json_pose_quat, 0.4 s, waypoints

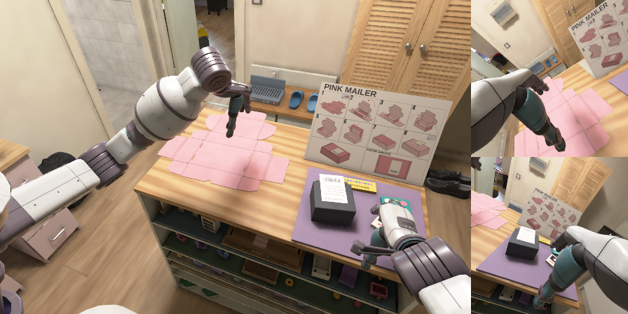R 579 -507 1040, 25 10 -96, 97 -9 24, 119, tips 21 -14 152, 30 130 154, 6 130 155. L 810 -59 1125, 0 0 -100, -100 0 0, 119, tips 22 14 152, 30 -130 154, 6 -130 154. Base. Camera 126 -342 1649, 67 29 -68, 38 -93 -3
{"right": {"position": [0.579, -0.507, 1.040], "rotation": [0.048, 0.726, 0.674, 0.125], "gripper": 0.119, "thumb": [0.021, -0.014, 0.152], "index": [0.030, 0.130, 0.154], "middle": [0.006, 0.130, 0.155]}, "left": {"position": [0.810, -0.059, 1.125], "rotation": [0.001, -0.707, 0.707, 0.000], "gripper": 0.119, "thumb": [0.022, 0.014, 0.152], "index": [0.030, -0.130, 0.154], "middle": [0.006, -0.130, 0.154]}, "base": [0.000, 0.000, 0.000]}

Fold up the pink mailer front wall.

{"right": {"position": [0.602, -0.349, 1.081], "rotation": [0.017, 0.568, 0.819, 0.081]}}
